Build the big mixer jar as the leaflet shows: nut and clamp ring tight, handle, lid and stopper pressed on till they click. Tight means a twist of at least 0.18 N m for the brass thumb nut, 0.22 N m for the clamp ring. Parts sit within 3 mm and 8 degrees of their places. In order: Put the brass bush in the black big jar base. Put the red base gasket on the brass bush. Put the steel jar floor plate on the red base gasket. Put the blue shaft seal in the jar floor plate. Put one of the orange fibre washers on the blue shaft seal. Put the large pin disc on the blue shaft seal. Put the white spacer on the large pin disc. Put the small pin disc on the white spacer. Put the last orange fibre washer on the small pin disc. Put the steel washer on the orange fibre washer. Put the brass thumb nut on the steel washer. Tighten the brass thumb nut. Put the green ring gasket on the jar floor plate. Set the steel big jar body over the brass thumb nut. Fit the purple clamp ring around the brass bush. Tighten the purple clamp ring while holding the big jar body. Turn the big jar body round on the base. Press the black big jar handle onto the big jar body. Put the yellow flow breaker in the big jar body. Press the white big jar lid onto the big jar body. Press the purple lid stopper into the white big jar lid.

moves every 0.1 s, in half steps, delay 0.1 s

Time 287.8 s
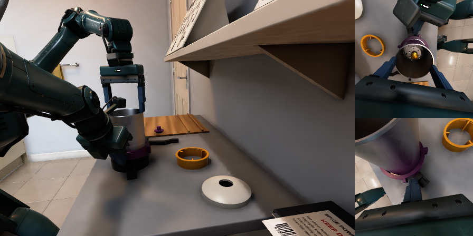C514 R460559376519582554595499468000e446488275 L460530395499600500402499519088e412457449

R464500512500538502500
R466500518502538502500
R470500522502538500500
R472500526500538500500e524492576
R474500524500534502500e518488578
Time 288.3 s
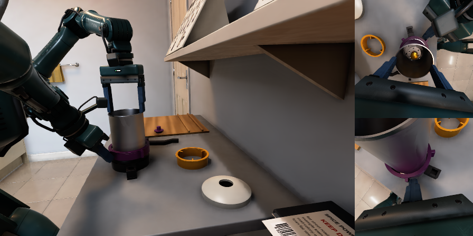C514 R450559380537581545578500437000e451486287 L460530395499600500402499519088e412457449

R482500510
R494498492500496502500
R516498472500472502500e476490432
R536496458498454500500e458488394
R546496458500448500500e454496398
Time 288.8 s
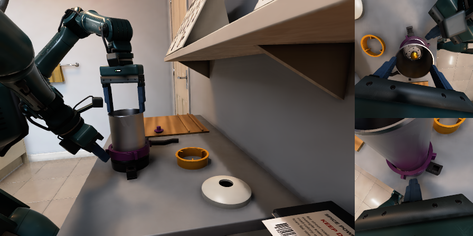C514 R449558379535582545580500439000e451483291 L460530395499600500402499519088e412457449

R548498474500452502500
R552498488500456500500
R552498492500458498500e496532470
R554500498500456498500e514568478
R558502512500452500500e528586494
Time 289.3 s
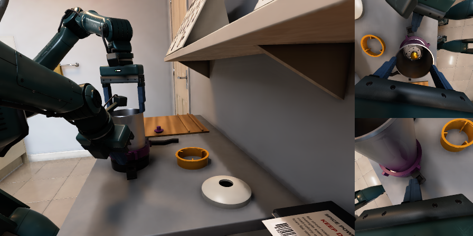C514 R463557373513582556598499479000e444486273 L460530395499600500402499519088e412457449

R560502520500448500500e536586518
R550504528500450500500e538568540
R538506538502456500500
R516506532502474500500
R496504514500494498500
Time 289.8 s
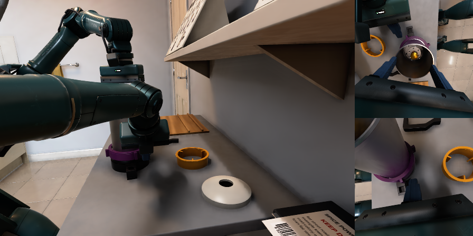C514 R476558380487582556598500522000e453505280 L460530395499600500402499519088e412457449

R482502494500514498500
R474502482500528500500
R468502478500536500500
R466502480500538500500
R462500486500538500500
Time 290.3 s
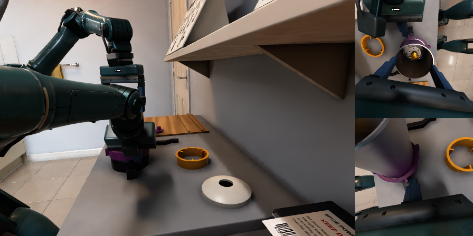C514 R470559377500582557600499501000e450502276 L460530395499600500402499519088e412457449

R462500492500538500500
R462500498500538502500
R460502502500538502500
R460502506498538502500
R464502510498540502500
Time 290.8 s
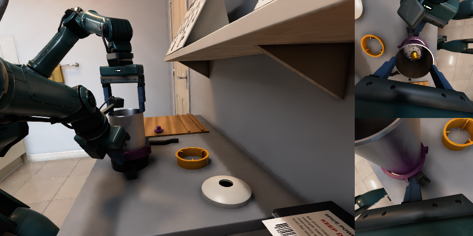C514 R458559376520582554594499465000e447494274 L460530395499600500402499519088e412457449

R466502516500540500500e522488550
R468502520502538500500e524488562
R470500524502538502500
R472500528500538502500
R480500516500524502500
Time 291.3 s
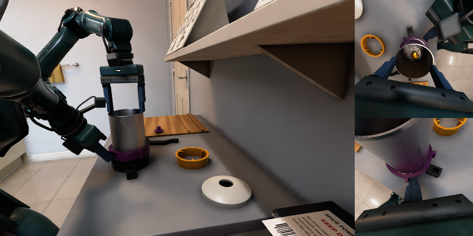C514 R449559381539581543575500434000e453491288 L460530395499600500402499519088e412457449

R490498498500504502500
R508498478500480502500
R530498462498458500500
R544496454500448500500e450500386
R550496468500448502500e456500416
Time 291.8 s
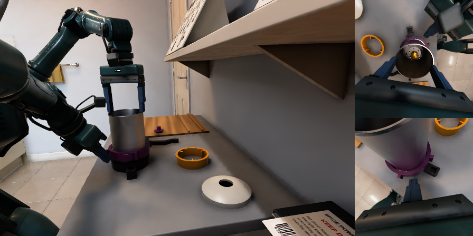C514 R451558377532582547584499445000e451492284 L460530395499600500402499519088e412457449

R556498484500452500500e474508452
R558500492500452500500
R560500500500450498500e506538490
R562500514500448498500e524566508
R560502522500446500500e534578528
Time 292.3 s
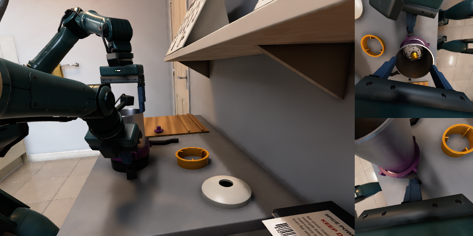C514 R467557374507582556599499489000e446496271 L460530395499600500402499519088e412458449

R548504532502450500500e536566546
R534508538502460500500e532540554
R514508526500478500500e518518534
R494506508500496498500
R480502492500516498500
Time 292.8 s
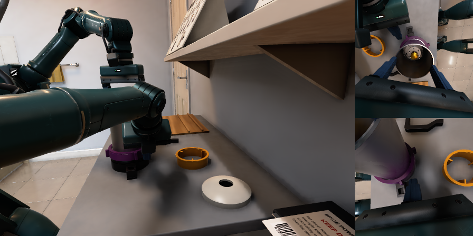C514 R476558381487582556597500523000e454510281 L460530395499600500402499519088e412457449

R472502482500532500500
R468500480500538500500
R464500482500538500500
R462500488500538500500
R462502492500538502500
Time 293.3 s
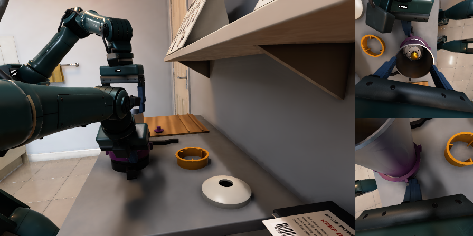C514 R467559377505582557600499492000e449506273 L460530395499600500402499519088e412457449

R462502498500538502500
R462502502500538502500
R462502508500538502500
R462502512498538502500
R464500518500538500500
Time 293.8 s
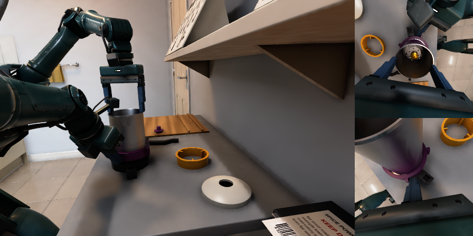C514 R456559377525582552590500457000e449501274 L460530395499600500402499519088e412457449

R468500522500540500500e530490566
R472502524500540502500e530490578
R474502526500536502500e526492582
R482500512e512496546
R492498494500500500500e498494498
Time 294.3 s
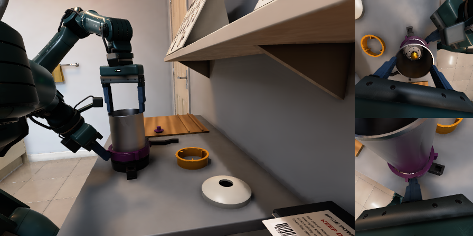C514 R448559382540582541572500430000e456499293 L460530395499600500402499519088e412457449

R514496472500476500500
R536496458500452502500
R548498458500444502500
R554498472500446500500
R560498486500448500500
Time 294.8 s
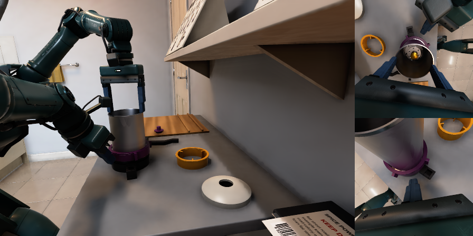C514 R455558374525582551590500457000e449500274 L460530395499600500402499519088e412457449

R564500494500448500500
R566502506500446500500
R566502520500444498500e528546534
R556502530502448498500e534562546
R540506538502454500500e534548558
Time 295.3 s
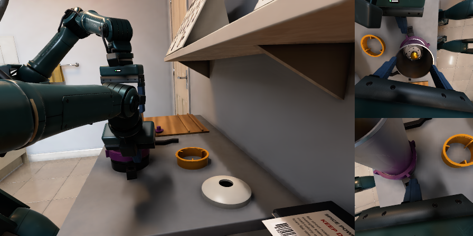C514 R473558376497582557600500506000e449506273 L460530395499600500402499519088e412457449

R520506532500472500500e524524546
R498506516e508508516
R484504496500512498500
R474502482500528500500 L500518502
R468500478500536500500
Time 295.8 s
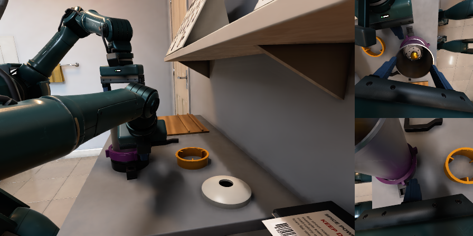C514 R474559380491582556599500516000e453513280 L460530395499600500402499519088e412457449

R466502480500538500500
R464502486500538500500
R462502492500538500500
R472500496500528502500
R488500500500512502500
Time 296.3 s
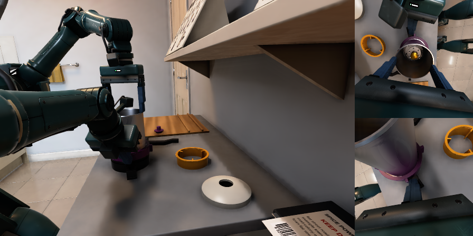C514 R464559376512582557598499481000e448508271 L460530395499600500402499519088e412457449

hold
hold
hold
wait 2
R502504502
hold
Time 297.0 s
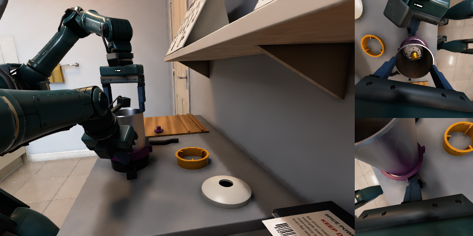C514 R463559376513582556598500478000e448508271 L460530395499600500402499519088e412457449

R502502500
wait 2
R490500502500510500500e500488502
R474500502500526500500
R464500506500536500500
R462502512500538500500
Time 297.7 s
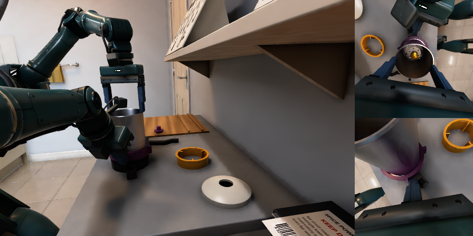C514 R460559376518582555595500469000e448506271 L460530395499600500402499519088e412457449

R464502516500538502500 L500516500
R466502520500538502500
R470502524500538500500 L500518502
R474502528500538500500
R480500518500526502500e518490562
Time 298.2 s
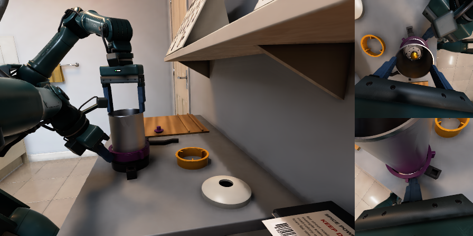C514 R451559380535581546580500440000e455505286 L460530395499600500402499519088e412457449

R488498502500506502500
R506498478500482502500
R532498460498456502500e460488390
R548496454498442500500e444486380
R556496468500444500500
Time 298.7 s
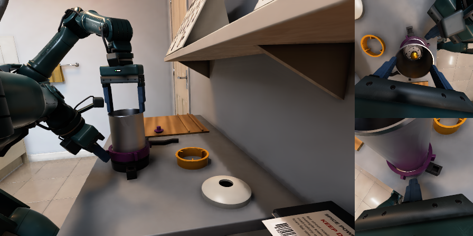C514 R450559378534582546581500441000e453503282 L460530395499600500402499519088e412457449

R562500484502448502500
R566500492502446500500
R568500506500444498500
R568500520500442498500e526546532
R556502530500446500500e534552550
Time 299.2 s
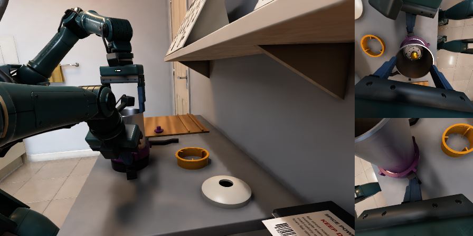C514 R468558374506582557599500489000e447506270 L460530395499600500402499519088e412458449

R540506538500454500500e534534560 L500516500
R520506534500470498500
R500508514500492500500
R484504494500512500500 L500518502
R474502482500528498500
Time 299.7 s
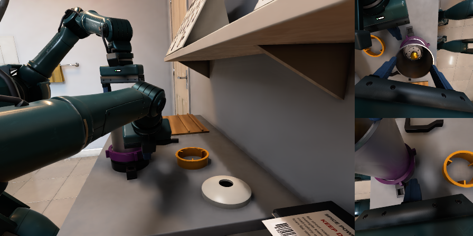C514 R476559381487582556597500523000e454514282 L460530395499600500402499519088e412457449

R470500480500536498500
R466502482500538500500
R462502488500538502500
R460502492500538502500
R462502496500538500500
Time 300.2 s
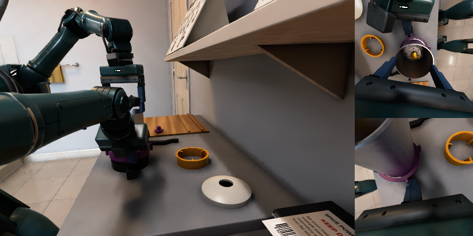C514 R467559377506582557600499491000e449510272 L460530395499600500402499519088e412457449

R462502502500538500500
R462502506500538502500
R462502512500538502500
R466500516500538502500
R468502520500538502500
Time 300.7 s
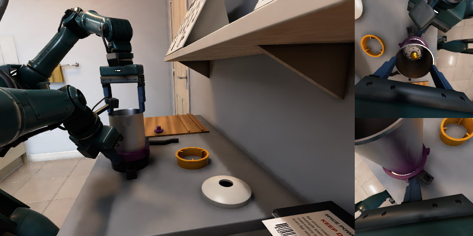C514 R456559377526582551590499456000e450507275 L460530395499600500402499519088e412457449

R470502524500538502500
R472502528500538500500e530490588
R478500518500526500500
R488498502500508502500
R508498478500482502500
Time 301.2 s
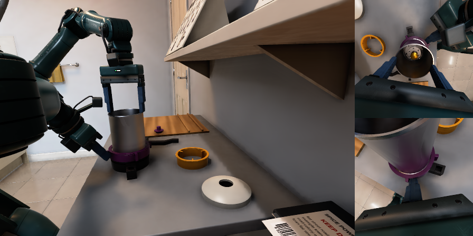C514 R448559383541581541570500429000e457505293 L460530395499600500402499519088e412458449

R532496460498456502500
R548496454500442502500
R558498468502442500500
R564500482500446500500
R568500494500446500500
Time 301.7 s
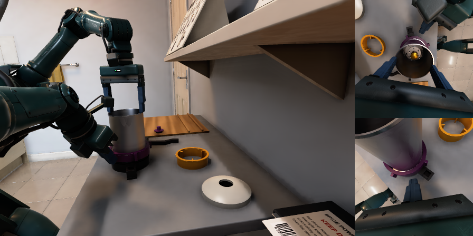C514 R457558374523582552592500460000e448507271 L460530395499600500402499519088e412458449

R570500508502442498500
R570502522500440498500e528534540
R556504534500446500500e536538560
R538506540500456500500e534524562
R516506528500474498500
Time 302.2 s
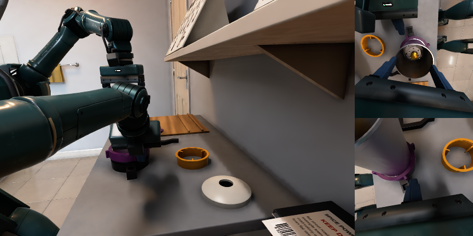C514 R474558377493582557599500512000e452513276 L460530395499600500402499519088e412457449

R496506510500494498500
R482504492500516498500 L500516500
R474502482500532500500
R468500480500536500500
R464500482500538500500
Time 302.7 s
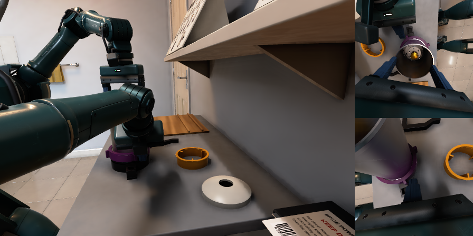C514 R473559379494582557599500511000e452513277 L460530395499600500402499519088e412457449

R462500488500538500500
R462502492500538500500
R462502498500538502500
R460502502500538502500
R460502508500538502500
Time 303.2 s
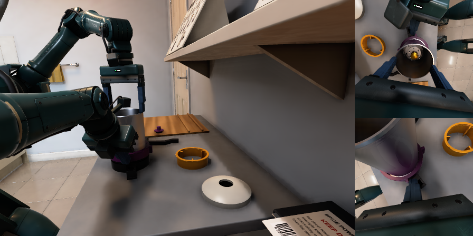C514 R463559376514582556598499478000e448509271 L460530395499600500402499519088e412457449

R462502512500538502500
R466502516500538500500
R468502520500538500500e530492564
R470502526500538502500e532490576
R474502528500538502500e530494584
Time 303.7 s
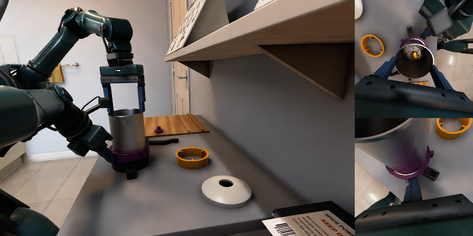C514 R452559380534582547581499442000e454508282 L460530395499600500402499519088e412457449

R482498514
R492496498500502500500
R512498474500476502500
R536498458500452502500
R550498454500442502500
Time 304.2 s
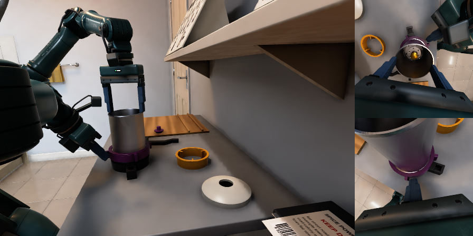C514 R449558381538582543576500434000e456507287 L460530395499600500402499519088e412457449

R558498470500444500500
R564498486500446500500
R568500496500444500500
R572500510502442498500
R568502524502442498500
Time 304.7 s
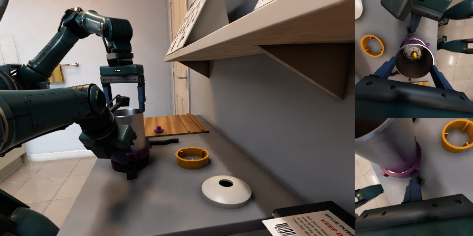C514 R463558373513582555597500477000e447509269 L460530395499600500402499519088e412457449

R552504534500448500500
R534506538500458500500
R512506526
R492506508500500498500
R478504490500518500500e488482476
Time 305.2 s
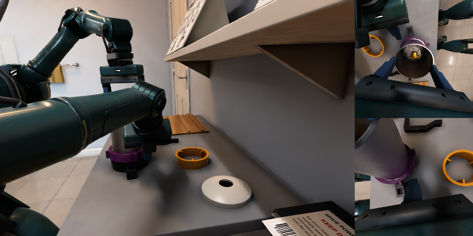C514 R477558381487582556597500523000e454514282 L460530395499600500402499519088e412457449

R472502480500532500500e480480460
R466500478500538500500e476480456
R466500482500536500500
R478500492500522500500 L500518502
R494500498
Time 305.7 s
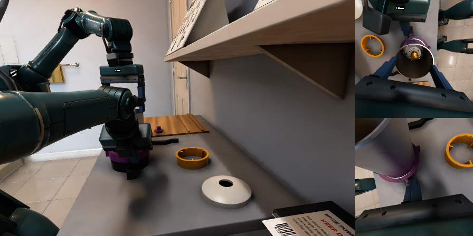C514 R468559377503582557600499495000e449509273 L460530395499600500402499519088e412458449

hold
hold
R498502500500502502500
R496502498500506500500
R492502498498508500500
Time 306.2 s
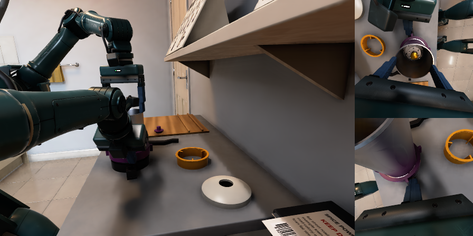C514 R467559377506582557600500491000e449509272 L460530395499600500402499519088e412458449

R490502498498510502500
R490502498500510502500
R490502498500508500500
R490502500500508500500
R490502500500508500500
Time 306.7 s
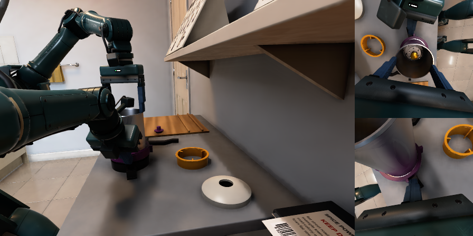C514 R465559376511582556598499482000e448507271 L460530395499600500402499519088e412458449

R488502500500508502500
R488502500500508502500
R488502500500508500500
R488502502500508500500
R490502502498508502500
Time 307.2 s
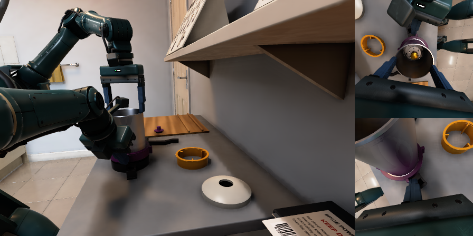C514 R462559376516581556596499473000e448507271 L460530395499600500402499519088e412458449

R488502502498506502500
R488502502500506502500
R488502504500506502500
R488502504500506500500
R488502504500506500500
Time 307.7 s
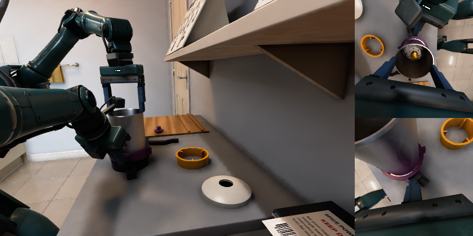C514 R460559376520582554594499465000e448506272 L460530395499600500402499519088e412458449

R488502504500506502500
R488502506500506502500
R488502506500506502500
R502500500500498500500
R502502500500496502500
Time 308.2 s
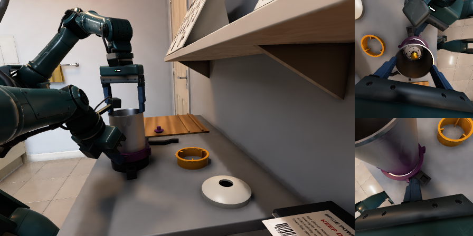C514 R459559376525582552591499458000e449506273 L460530395499600500402499519088e412458449

hold
R500502502
hold
hold
R504484482500508504500 L500506500502518500500
R508468460500518506500 L500498500502538500522
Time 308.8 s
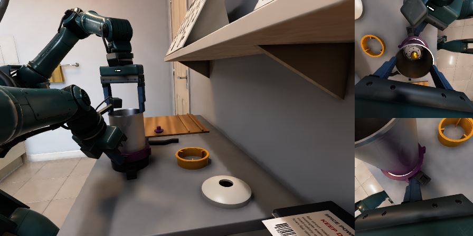C514 R459559375523582552591500459000e449506273 L460530395499600500402499521088e412458449

R508464444498536512500 L500496498500552500500
R504468438496554520500 L500494500500558500500
R500472432496560522500e470474468 L502498502500560500500
R498476424494562522500 L500500500500562500500
R494476422494562524500 L500500498500562500500
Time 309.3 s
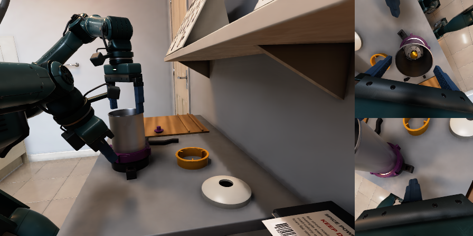C514 R460550361530586541569510428000e441501263 L460529395499600501422498562110e414462452

R494476422496562524500 L500498500500560502500
R494476422496562522500 L502498500500560502500
R494474424494562522500 L502500500500562500500
R494474426494562524500 L500502498500562500500
R494474428494562524500e470490480 L500502500500560500500e508512506
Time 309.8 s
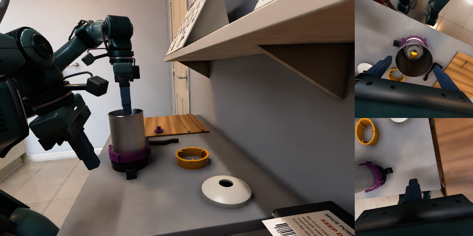C514 R458542337527595518508517402000e431499254 L461529395499600501477498597110e418467455

R494474428494562524500e470490480 L500502500498560500500
R492472428496562524500 L500504498498562500500
R492472430496562522500 L502506498500562500500
R492472432494560522500 L502506498500556498500
R494476440494554520500 L500504500500534500500
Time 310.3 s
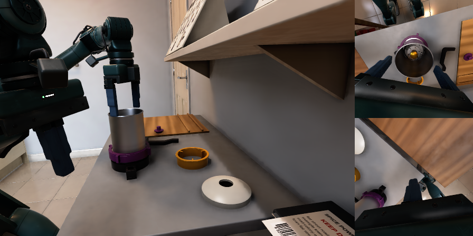C514 R456535317511599504449509415000e423498248 L461530394499600501535499594110e421471457

R494480452496544518500
R496488472498524510500
R500496490498508504500
hold
R500502500
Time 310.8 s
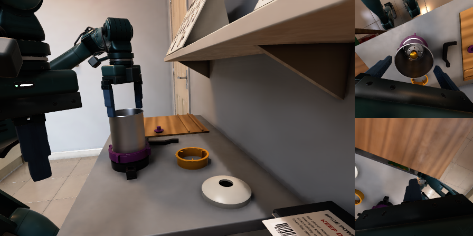C514 R455531309501600500427501431000e419499246 L461530394499600501544500590110e421473458

hold
hold
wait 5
L500510500
L498520502498502498500
L498526502
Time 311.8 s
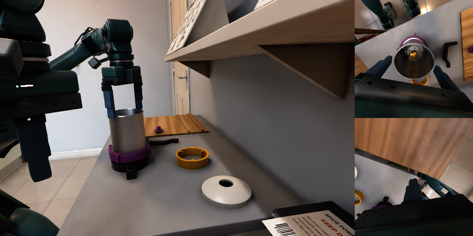C514 R454531309501600500427500431000e420499246 L461532394499600501544500590110e422473458

L500524500500500500500
L500514500
hold
hold
L500500500500500500460
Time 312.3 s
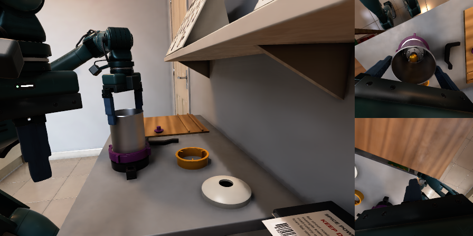C514 R454531309501600500427500431000e420499246 L460536395500600500544500590110e422475459

L500500500500500500460
L500500500500500500460
L500500500500500500490
L500500500500500500490
L500500500500500500490
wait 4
L502494500
L502490500
